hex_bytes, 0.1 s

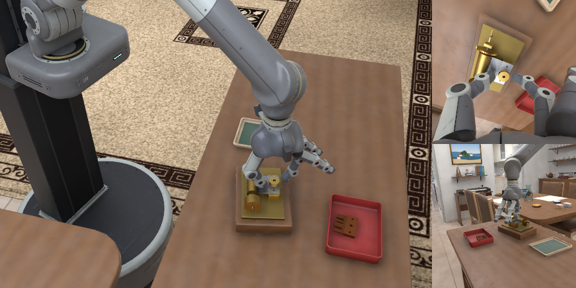R 139 805 724, 6 100 2, 95 -7 30, 34, tips 0 -31 177, 30 124 157, 0 27 178, -30 125 157. Camera 898, 0 69 72, 100 0 0

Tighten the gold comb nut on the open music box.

8008018007FA80F6E3C5D8008107F5800800800800800800800800800
